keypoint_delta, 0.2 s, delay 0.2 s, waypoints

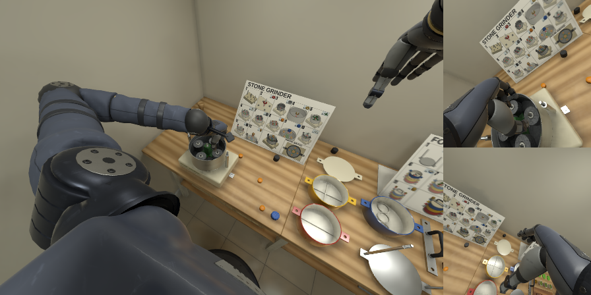R 319 192 309, 0 100 0, 64 0 77, 96, tips 15 -12 123, 21 106 124, 4 106 125, -13 107 122, -28 104 102. L -10 520 436, -2 100 1, -50 0 -86, 32, tips 15 -14 125, 15 -79 125, 6 -43 73, -10 -41 63, -22 -39 58. Base. Head 40 52. Camera 710, 0 78 62, 100 0 0

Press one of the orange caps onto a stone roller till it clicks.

R500500501t500500500 L522493515507500491498501505t500501500i500501500m500500501r500500501l501500501 B500500500 E496499
